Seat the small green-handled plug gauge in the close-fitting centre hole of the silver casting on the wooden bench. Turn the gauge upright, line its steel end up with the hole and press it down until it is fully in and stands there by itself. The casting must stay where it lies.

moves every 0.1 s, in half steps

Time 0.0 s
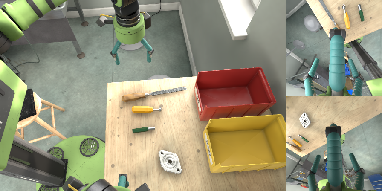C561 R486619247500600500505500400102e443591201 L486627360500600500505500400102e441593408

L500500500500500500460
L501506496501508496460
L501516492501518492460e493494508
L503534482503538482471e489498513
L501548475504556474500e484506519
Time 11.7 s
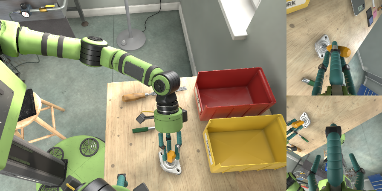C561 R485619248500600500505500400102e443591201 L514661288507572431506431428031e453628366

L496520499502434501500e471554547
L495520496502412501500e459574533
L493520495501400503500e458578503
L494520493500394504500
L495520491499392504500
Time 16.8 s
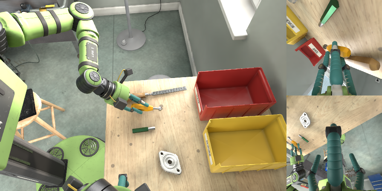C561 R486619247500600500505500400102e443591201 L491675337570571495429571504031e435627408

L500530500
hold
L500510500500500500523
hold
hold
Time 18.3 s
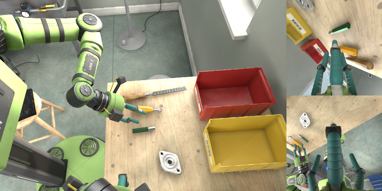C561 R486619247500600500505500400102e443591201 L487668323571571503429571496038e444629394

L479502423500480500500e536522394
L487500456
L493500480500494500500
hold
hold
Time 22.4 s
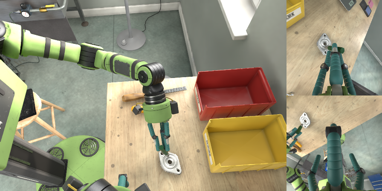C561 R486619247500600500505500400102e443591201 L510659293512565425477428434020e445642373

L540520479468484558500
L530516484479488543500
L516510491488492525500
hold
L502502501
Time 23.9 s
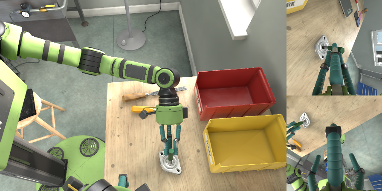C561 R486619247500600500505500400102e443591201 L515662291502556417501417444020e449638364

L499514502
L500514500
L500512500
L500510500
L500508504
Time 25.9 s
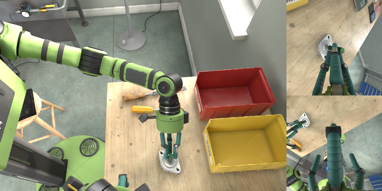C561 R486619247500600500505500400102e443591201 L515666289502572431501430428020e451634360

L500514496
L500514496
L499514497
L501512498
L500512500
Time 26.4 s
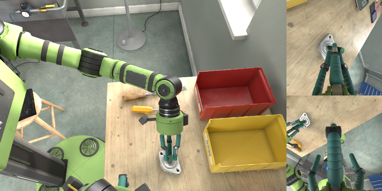C561 R486619247500600500505500400102e443591201 L515669289502572430501430428020e451634359

L500512500
hold
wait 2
L500506500
L500502500500500500533
L500500500
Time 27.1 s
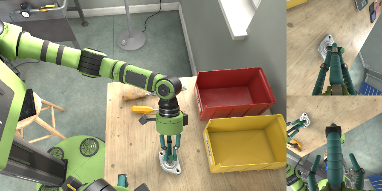C561 R486619247500600500505500400102e443591201 L514669289502571430500430429022e451635359

hold
hold
hold
hold
L499498502
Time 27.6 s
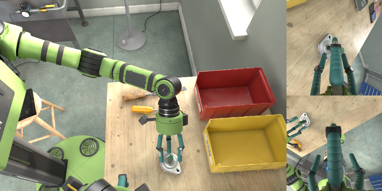C561 R486619247500600500505500400102e443591201 L514669289502571430500430429053e451635360

L499486514
L499470530
L499442551
L498418564
L498400570
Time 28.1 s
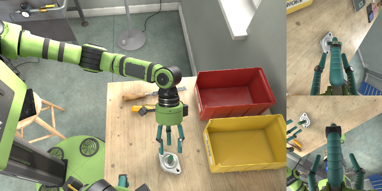C561 R486619247500600500505500400102e443591201 L514661295502571430500430429053e451634365

L498398566e512460552
L499412551
L498434538
L498462521
hold
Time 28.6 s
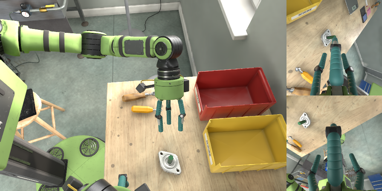C561 R486619247500600500505500400102e443591201 L514644306502571430500430429053e453627374

hold
hold
hold
hold
hold
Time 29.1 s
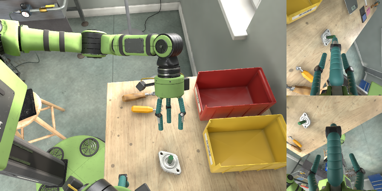C561 R486619247500600500505500400102e443591201 L514643306502571430500430429053e453627374

hold
hold
hold
hold
hold
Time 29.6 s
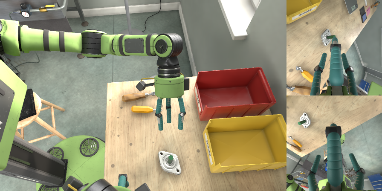C561 R486619247500600500505500400102e443591201 L514643306502571430500430429053e453627374

done
